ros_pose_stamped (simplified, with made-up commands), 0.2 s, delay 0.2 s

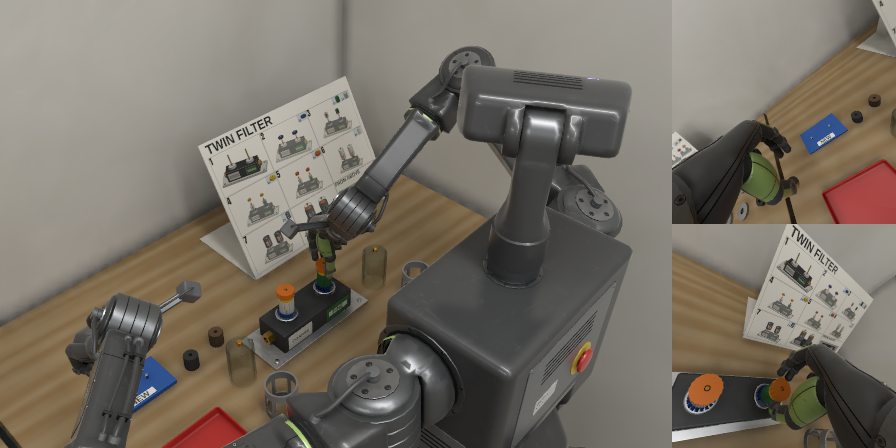R 461 -131 945, 0 0 -100, 88 -48 0, 39, tips 15 20 124, 24 74 125, 6 74 126, -10 40 66, -21 40 59. L 443 316 1023, 1 0 -100, -100 1 -1, 35, tips 15 -22 124, 24 -72 125, 7 -72 126, -10 -40 66, -21 -39 60. Base. Camera -261 610 1862, 53 -57 -62, -73 -69 1
right_pose: {position: {x: 0.4607, y: -0.1314, z: 0.9448}, orientation: {x: -0.859, y: -0.512, z: -0.002, w: 0.000}}
right_gripper: {position: 0.0391}
right_thumb: {thumb_x: 0.0145, thumb_y: 0.0199, thumb_z: 0.1243}
right_index: {index_x: 0.0238, index_y: 0.0736, index_z: 0.1255}
right_middle: {middle_x: 0.0062, middle_y: 0.0744, middle_z: 0.1256}
right_ring: {ring_x: -0.0098, ring_y: 0.0403, ring_z: 0.0663}
right_little: {little_x: -0.0211, little_y: 0.0396, little_z: 0.0595}
left_pose: {position: {x: 0.4433, y: 0.3163, z: 1.0234}, orientation: {x: -0.704, y: 0.710, z: 0.000, w: 0.003}}
left_gripper: {position: 0.0354}
left_thumb: {thumb_x: 0.0153, thumb_y: -0.0216, thumb_z: 0.1242}
left_index: {index_x: 0.0240, index_y: -0.0721, index_z: 0.1253}
left_middle: {middle_x: 0.0067, middle_y: -0.0720, middle_z: 0.1256}
left_ring: {ring_x: -0.0098, ring_y: -0.0398, ring_z: 0.0663}
left_little: {little_x: -0.0215, little_y: -0.0391, little_z: 0.0596}
base: {forward: 0.0000, left: 0.0000, turn_left: 0.000}

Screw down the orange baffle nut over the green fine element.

right_pose: {position: {x: 0.4609, y: -0.1330, z: 0.9435}, orientation: {x: -0.579, y: -0.815, z: -0.001, w: 0.000}}
right_gripper: {position: 0.0395}
right_thumb: {thumb_x: 0.0146, thumb_y: 0.0200, thumb_z: 0.1244}
right_index: {index_x: 0.0238, index_y: 0.0740, index_z: 0.1255}
right_middle: {middle_x: 0.0057, middle_y: 0.0743, middle_z: 0.1257}
right_little: {little_x: -0.0213, little_y: 0.0396, little_z: 0.0592}
left_pose: {position: {x: 0.4434, y: 0.3161, z: 1.0241}, orientation: {x: -0.704, y: 0.710, z: 0.000, w: 0.003}}
left_gripper: {position: 0.0357}
left_thumb: {thumb_x: 0.0155, thumb_y: -0.0212, thumb_z: 0.1242}
left_index: {index_x: 0.0239, index_y: -0.0723, index_z: 0.1249}
left_ring: {ring_x: -0.0098, ring_y: -0.0398, ring_z: 0.0665}
left_little: {little_x: -0.0210, little_y: -0.0393, little_z: 0.0589}
base: {forward: 0.0000, left: -0.0001, turn_left: 0.000}
